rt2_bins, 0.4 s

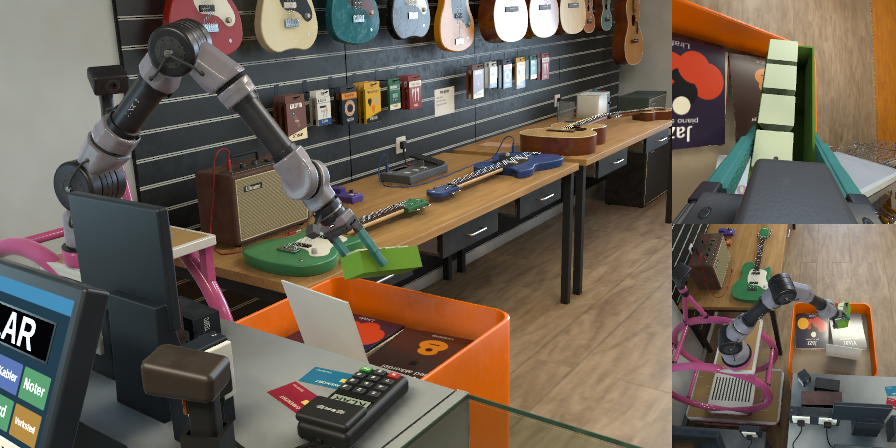R 834 198 997, 43 33 -84, 90 -8 44, 68. Camera 1819 -1070 1540, -62 73 -27, 77 63 -6

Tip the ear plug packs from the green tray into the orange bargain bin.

0 124 156 111 121 118 160 45
